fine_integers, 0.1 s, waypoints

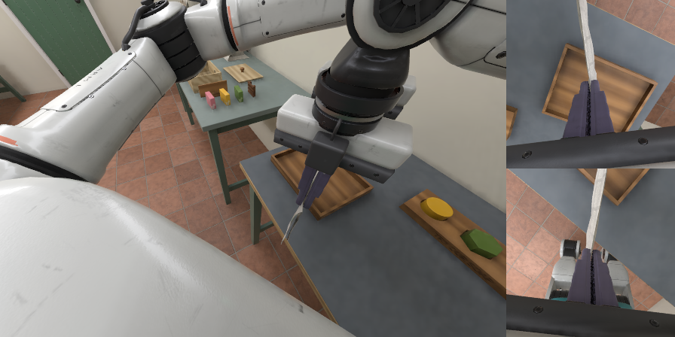R 318 31 187, 0 0 -100, -5 -100 0, 2. L 456 22 188, 0 0 -100, 5 100 0, 2. Base. Camera 138 38 453, 56 31 -76, 48 -88 0
31822,3082,18740,31370,-715,-55,222,45626,2185,18776,786,31369,-35,223,0,0,0

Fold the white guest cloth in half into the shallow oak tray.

31803,3053,18744,31405,-744,145,0,45637,2157,18782,782,31415,38,0,-1,-1,322
